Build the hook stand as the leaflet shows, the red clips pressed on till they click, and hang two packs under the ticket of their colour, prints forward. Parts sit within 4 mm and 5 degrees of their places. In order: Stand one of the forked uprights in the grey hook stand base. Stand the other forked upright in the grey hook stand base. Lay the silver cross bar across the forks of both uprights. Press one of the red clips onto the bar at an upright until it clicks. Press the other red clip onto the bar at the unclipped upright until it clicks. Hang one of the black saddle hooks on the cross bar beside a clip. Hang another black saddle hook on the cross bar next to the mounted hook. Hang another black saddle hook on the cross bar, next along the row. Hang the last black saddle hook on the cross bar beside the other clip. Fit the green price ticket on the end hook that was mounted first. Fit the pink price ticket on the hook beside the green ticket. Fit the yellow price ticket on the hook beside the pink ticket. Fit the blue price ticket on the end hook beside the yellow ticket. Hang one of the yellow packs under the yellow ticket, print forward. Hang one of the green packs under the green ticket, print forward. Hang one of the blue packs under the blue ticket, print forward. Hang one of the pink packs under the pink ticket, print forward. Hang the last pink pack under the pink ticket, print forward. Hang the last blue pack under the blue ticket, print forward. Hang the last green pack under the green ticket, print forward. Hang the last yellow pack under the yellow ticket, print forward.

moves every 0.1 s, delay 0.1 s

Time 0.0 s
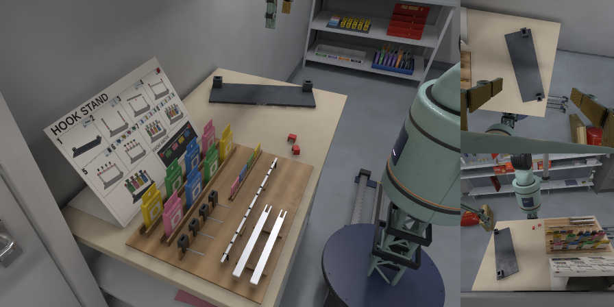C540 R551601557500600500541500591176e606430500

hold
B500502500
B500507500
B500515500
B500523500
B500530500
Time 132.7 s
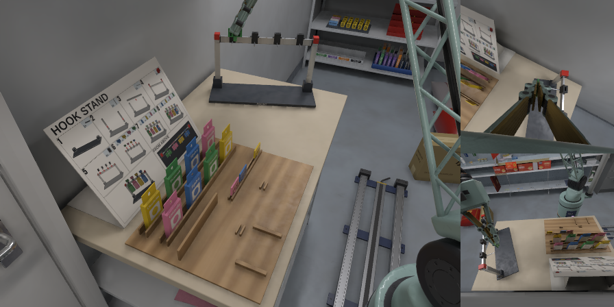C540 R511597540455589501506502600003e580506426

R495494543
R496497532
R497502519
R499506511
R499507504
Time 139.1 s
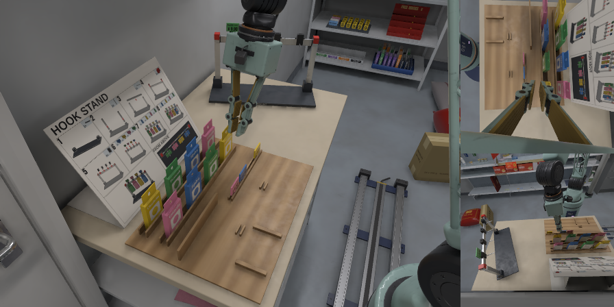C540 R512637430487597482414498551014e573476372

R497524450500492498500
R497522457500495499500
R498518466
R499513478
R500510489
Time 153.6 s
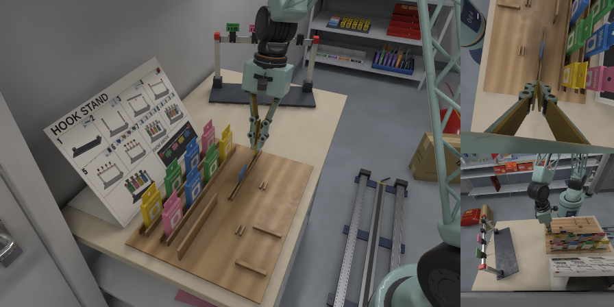C540 R528653445491598481409500542003e572484390

R504476514500502500500
R506472525500505500500
R509469535499509500500
R510467540499513500500
R510466542500516500500
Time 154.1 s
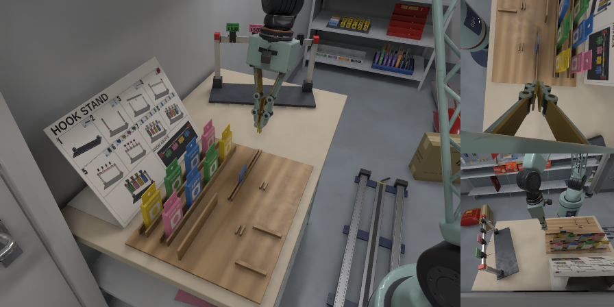C540 R531638459489598482415500553003e579482389

R510466543500518500500
R510467544500518500500
R510468544500518500500
R509469545501518500500
R508471547501519500500
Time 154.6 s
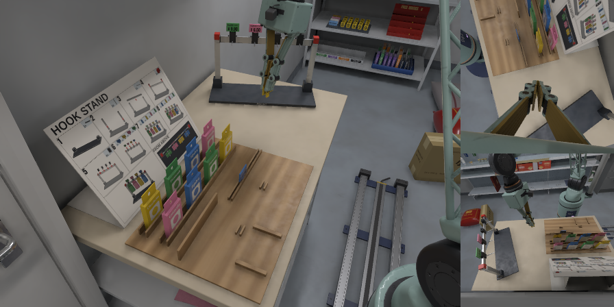C540 R537618485483598487440500580003e585483394

R508473549501519500500
R508476550501518500500
R509478552501519500500
R509480552501519500500
R509482553501519500500
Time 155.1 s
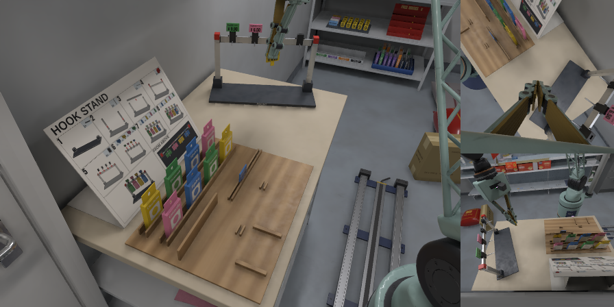C540 R542606509481598492467502594003e587490406

R509484554502519501500
R509486554502518501500
R509486554502518501500
R508488554502516500500
R509490553502513500500
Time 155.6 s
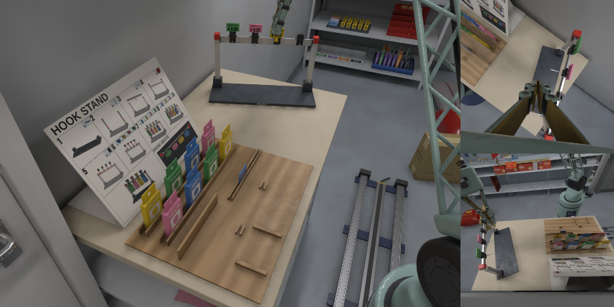C540 R548596540479598499501501600003e588502423

R507493544502508500500
R505497533501504501500
R503501520502502501500
R502506511
R500506503
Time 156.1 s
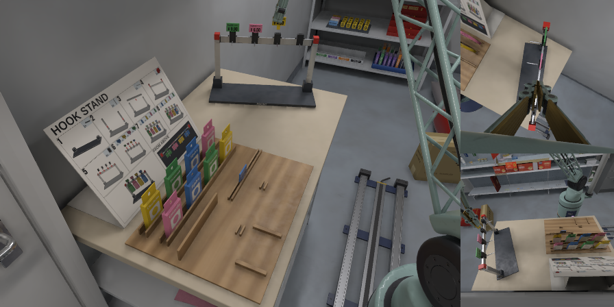C540 R550596552479598501507500600003e589513435

R500505501
R500502500
R500501500
hold
hold
hold
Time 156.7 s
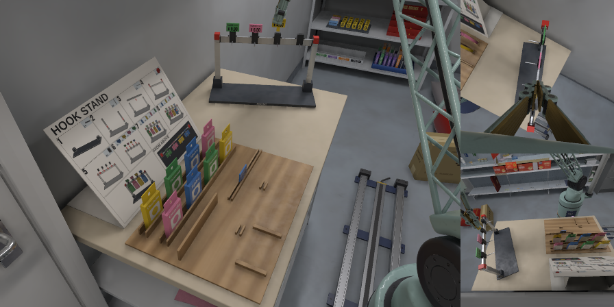C540 R550597553479598502507500600003e589512435

R500501500
R500504500
R500506500
R501506500
R501505500
R501505500
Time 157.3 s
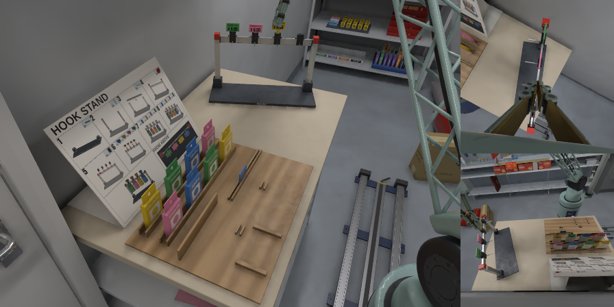C540 R550600552479598502507500600003e589512435

R500506500
R500506500
R500506499
R500506499
R500504500
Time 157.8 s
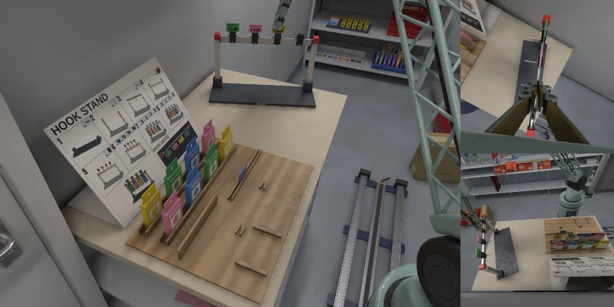C540 R550602552479598502507500600003e589512435

hold
R500500500
hold
hold
hold
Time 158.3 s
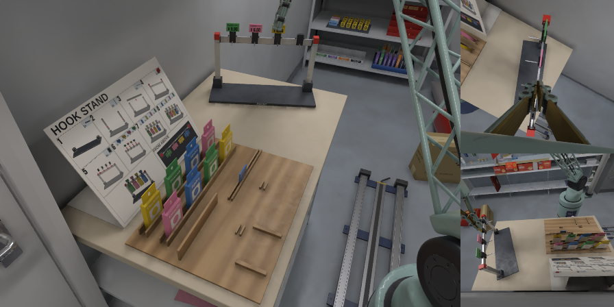C540 R550602552479598502507500600003e589512435

hold
hold
R500501501500500500514
R500501501500500500508
hold
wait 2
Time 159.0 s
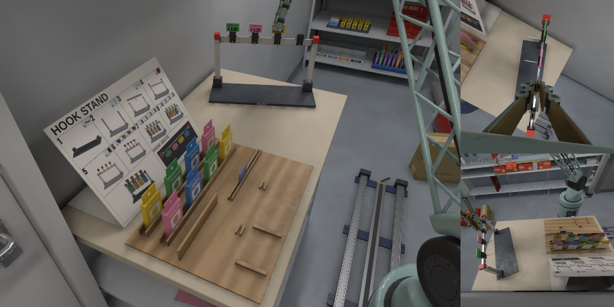C540 R550603552479598502507500600020e589513435

hold
hold
hold
R500497500
R502491499
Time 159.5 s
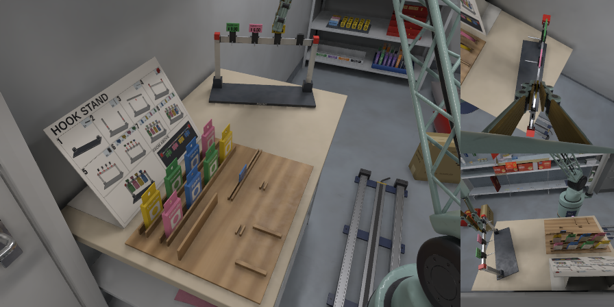C540 R550603552479598502507500600014e589512435

R503485498
R503483495
R500485487
R495489474
R489493462
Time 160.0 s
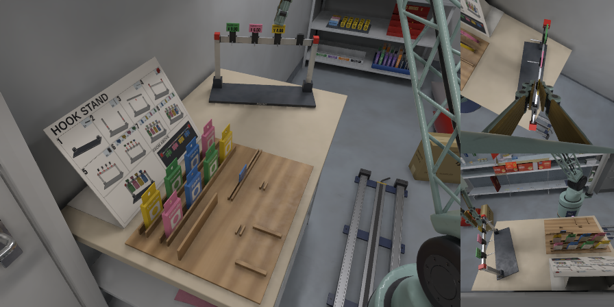C540 R551595548478598502507499600014e590506429

R486497452
R484501447
R484505445
R485510447
R485514447
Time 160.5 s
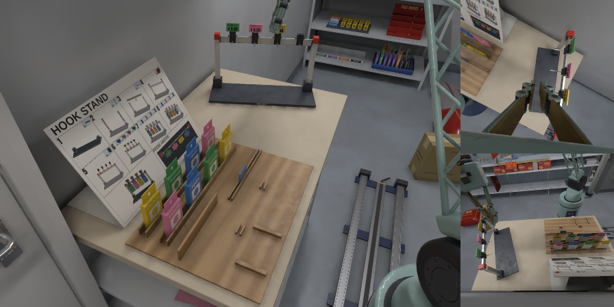C540 R543596522478598503507498600014e588488405

R485517449498499500500
R486520449498497500500
R488522450498492499500
R488523452498484499500
R488523454498478500500
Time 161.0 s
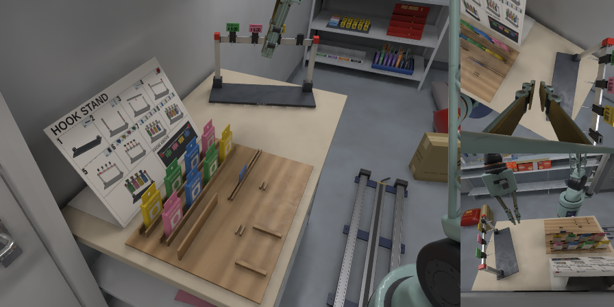C540 R535607494479598502499498600014e587480388

R487525453498475500500
R487525452498473500500
R487526451499473499500
R488526452499473499500
R488526451498473500500
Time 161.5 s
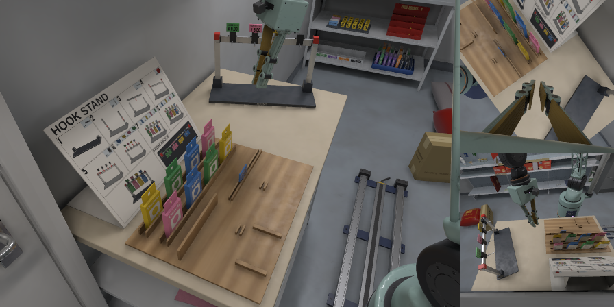C540 R527622466482598491449498586014e583477381

R488526453498474500500
R488526452498474500500
R488526452498474500500
R489526453498476500500
R489526453499480500500
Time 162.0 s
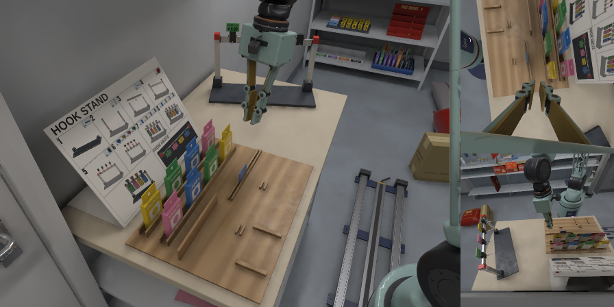C540 R522635443488598484417499556014e576477377

R488526454499487500500
R490523458499494500500
R492520467
R495515477
R497512488
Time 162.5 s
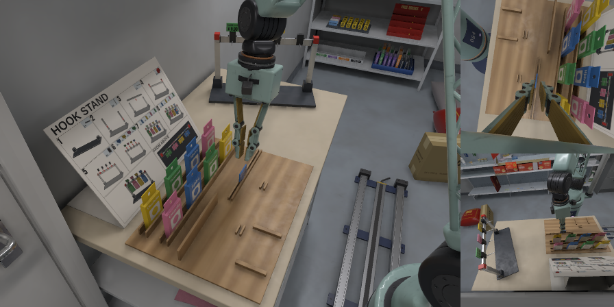C540 R516649420492598482409500541014e570477373

R498509495
R500506499
R500503500
hold
hold
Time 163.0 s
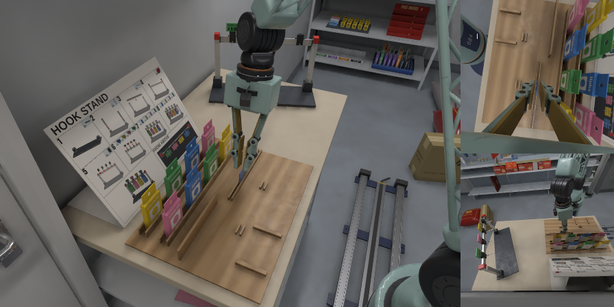C540 R515652419491598481409500542014e568478374

hold
R500503500
R500507500
R500513500
R500515500
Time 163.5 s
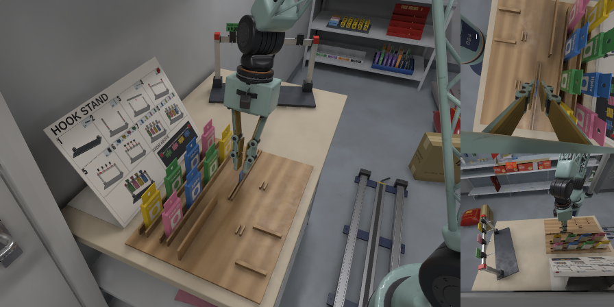C540 R516655419491598481409500542014e567479376

R500513500
R500509500
hold
R500501500
hold
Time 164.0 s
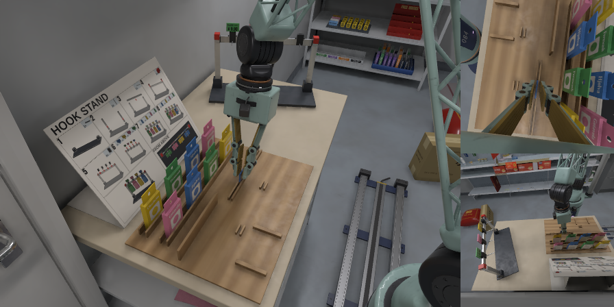C540 R516659419491598481409500542014e565481379

R500500500500500500486
hold
hold
hold
hold
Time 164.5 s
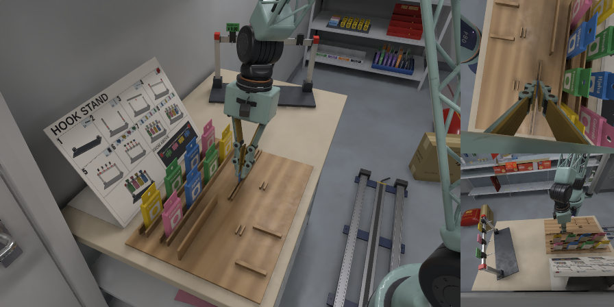C540 R516659419491598481409500542003e565481379

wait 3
R500494500
R500487500
R501483502
R502483506
R506481516499501500500
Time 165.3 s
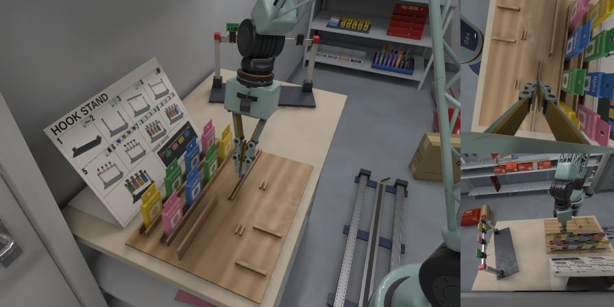C540 R516653419491598481409500542003e568478375

R510479526500503500500
R514478535500506500500
R516475540500509499500
R517474544500511499500
R517474544500514499500
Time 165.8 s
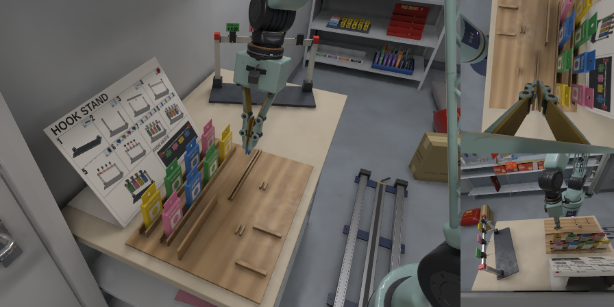C540 R522641436488598482414499551003e577477378

R518475545501515499500
R518475544501515499500
R517475544501515499500
R517475545501515499500
R517476545501516499500
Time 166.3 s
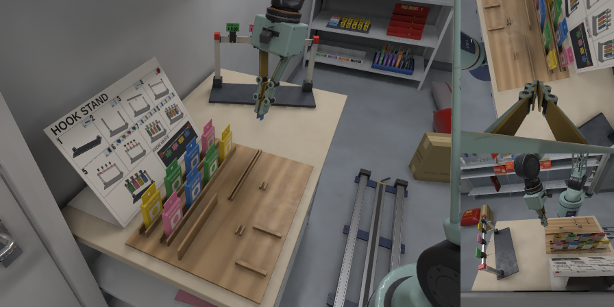C540 R532627459484598485431500573003e584478383

R517477545501516500500
R517478546501515500500
R518479547501515500500
R518481548501516499500
R518483548501516499500
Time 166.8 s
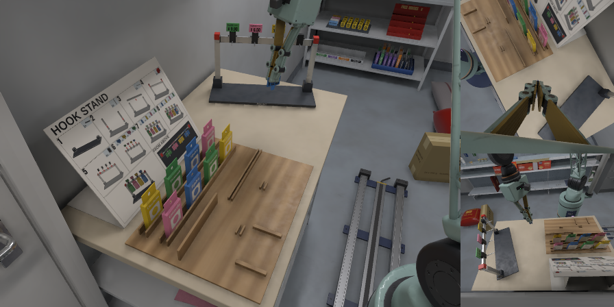C540 R542614484481598489455501589003e589481392

R518484547501515500500
R520484548502515500500
R520486549502516500500
R520486549501516500500
R521488550501516500500
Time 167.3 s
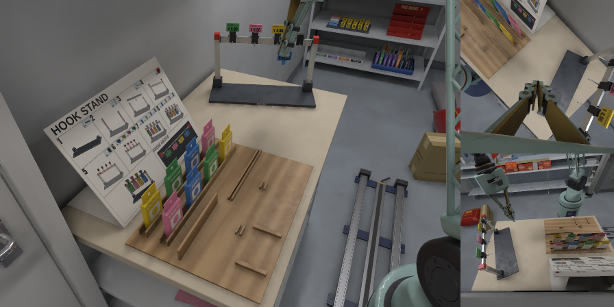C540 R554604512479598495484501599003e593488404

R521488549502515500500
R520488549502513500500
R520488548502511499500
R521490549502507499500
R520491547502504500500
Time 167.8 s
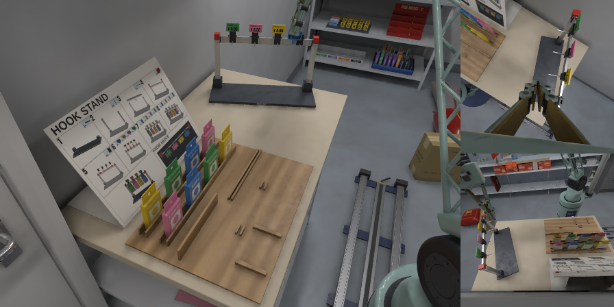C540 R565597537479598500506501600003e597499421

R516494539
R511498528
R506502517
R503506509
R501506504
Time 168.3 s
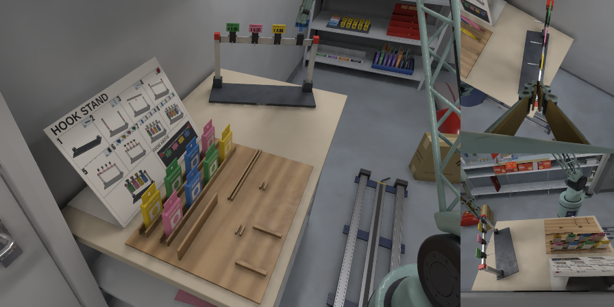C540 R571596550479598501507501600003e600508432

R500504501
hold
hold
hold
hold
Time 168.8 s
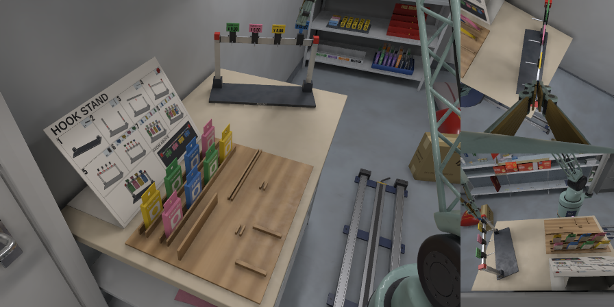C540 R571597551479598502507500600003e600508432

hold
R499502500
R498504500
R497505500
R498505500
R499507500
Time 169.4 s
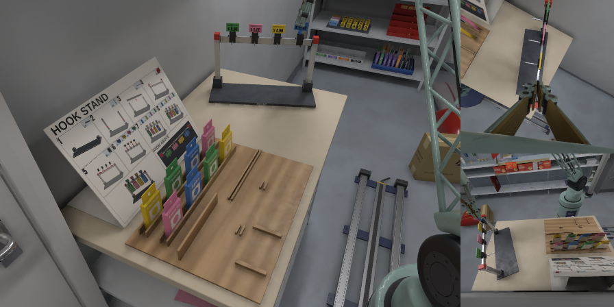C540 R570598551479598502507499600003e599508432

R500500500
hold
hold
hold
hold
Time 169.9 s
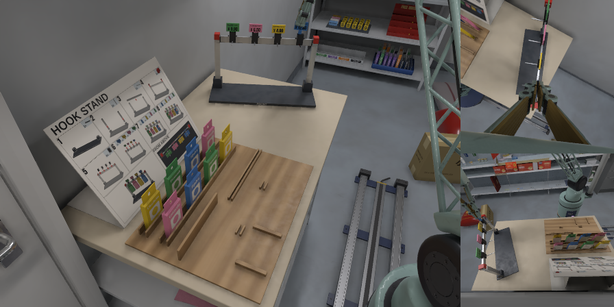C540 R570598551479598502507500600003e599508432

hold
R499499500
R499498500
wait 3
R501501500
R501504500
R501506500
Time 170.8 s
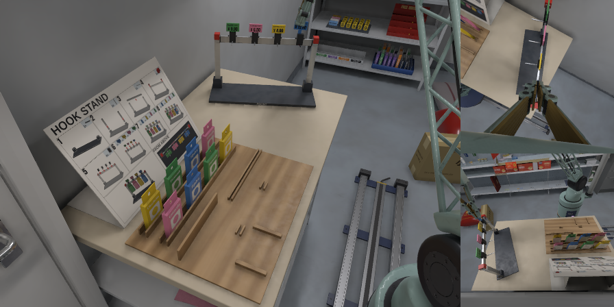C540 R570598551479598502507500600003e599508432

R501506500
R500500500
R500500500
R500501500
hold
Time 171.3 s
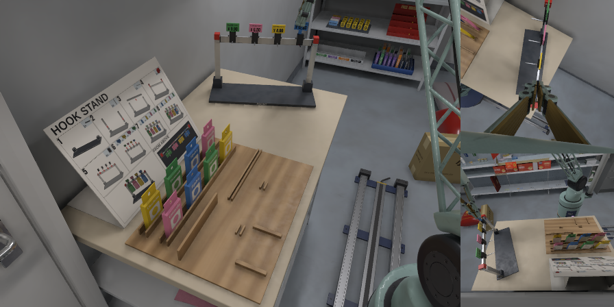C540 R571598551479598502507500600003e599508432

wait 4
R500502500
R500503500
hold
hold
R500504500
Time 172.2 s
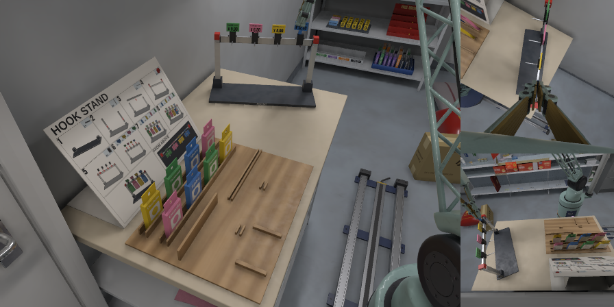C540 R571598551479598502507499600003e599508432

hold
R501503501
R500503500
R500504499
R499504499
R498503500
R498503501
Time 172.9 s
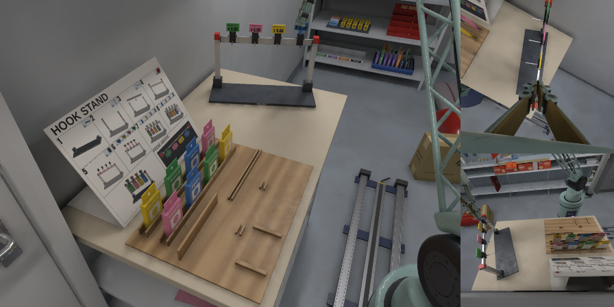C540 R570598551479598502507499600003e599508431

R499504502
hold
R500504501
R500503501
R501503501
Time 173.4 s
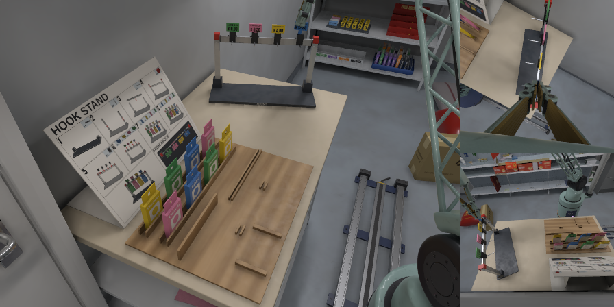C540 R570598551479598502507499600003e599508432

R501504500
R502504500
R501503499
R501504499
R501504498
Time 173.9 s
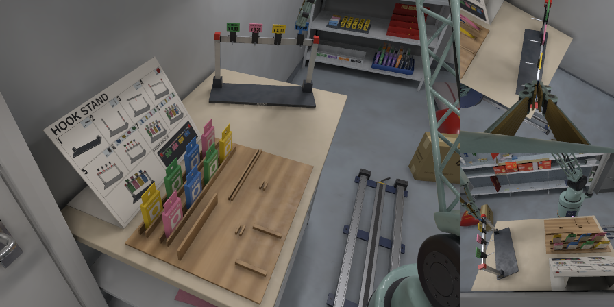C540 R571598551479598502507499600003e600508432

R500503499
R499503499
hold
R499504500
R498504500
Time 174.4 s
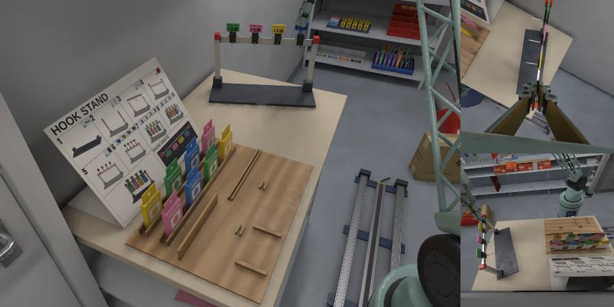C540 R571598550479598502507499600003e600508431

hold
R498503501
hold
R497504501
R498504502
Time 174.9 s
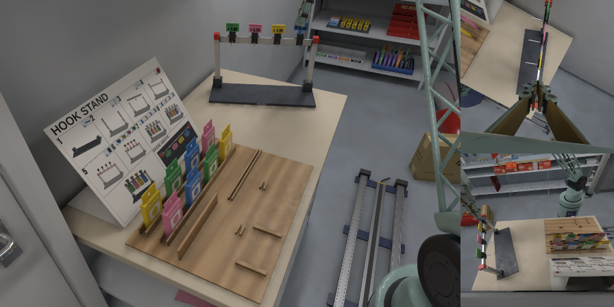C540 R570598550479598502507500600003e599508431

hold
hold
R499503501
R500504502
R500504502
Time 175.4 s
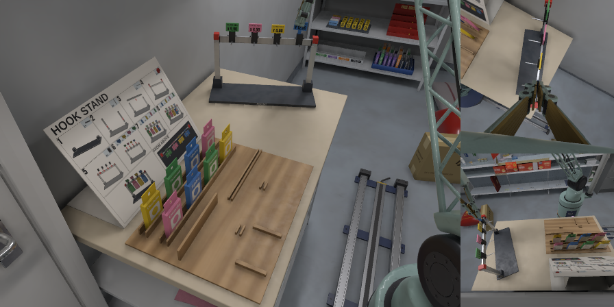C540 R570598551479598502507500600003e599509432

R501503502
R501504501
R501504500
R501503500
R502504500
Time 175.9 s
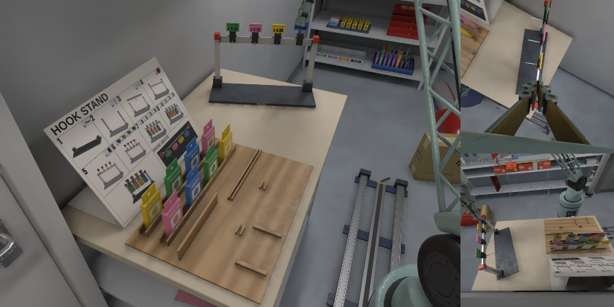C540 R571598551479598502507499600003e599509432

hold
R501503500
R501503499
R502504499
R502504499
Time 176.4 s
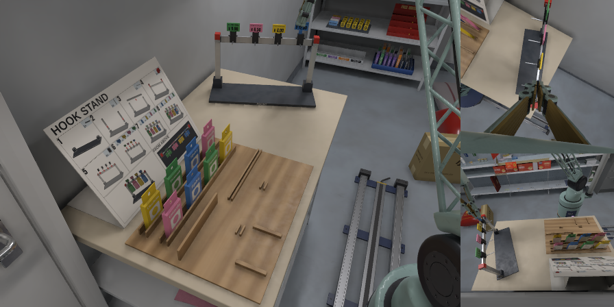C540 R571598551479598502507499600003e600508432

R501503499
R501503498
hold
R500504499
R499504499
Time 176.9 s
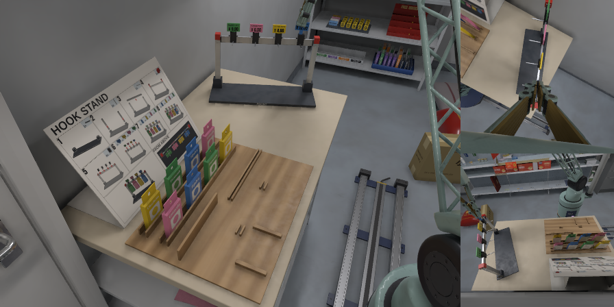C540 R571598550478598502507499600003e600507431

hold
R499503500
R498503500
R498504500
R498504500
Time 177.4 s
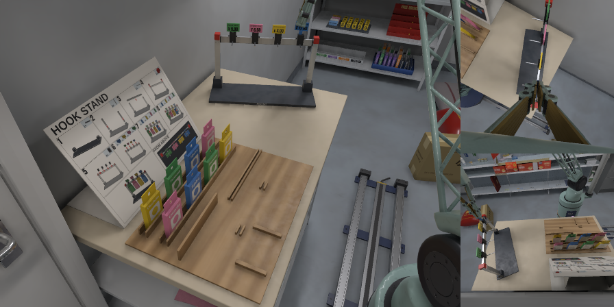C540 R571598550479598502507499600003e599507431

R498503501
R498503501
R498504501
R497504500
R498504501
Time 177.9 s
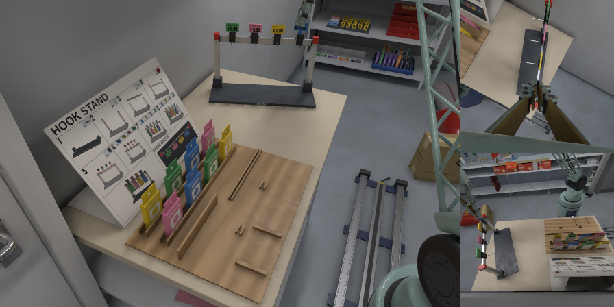C540 R570598550479598502507499600003e599508431

R498504502
R498503502
R498504501
R498504501
R499504502
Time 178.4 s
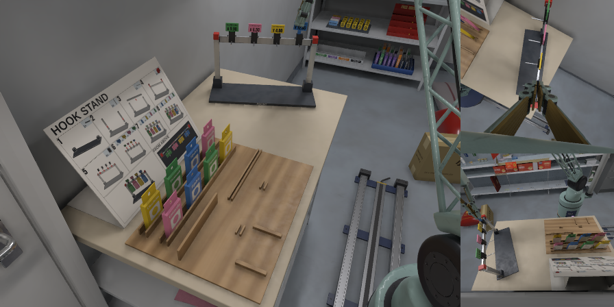C540 R570598551479598502507500600003e599508432

R500504502
R500503502
R501504502
R501504501
hold
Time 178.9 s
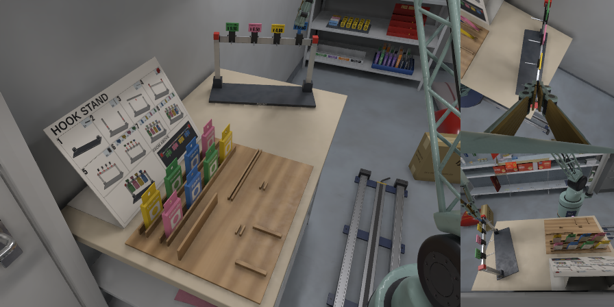C540 R570598551479598502507500600003e599509432

R501503501
R501504501
R501504500
hold
R502503500
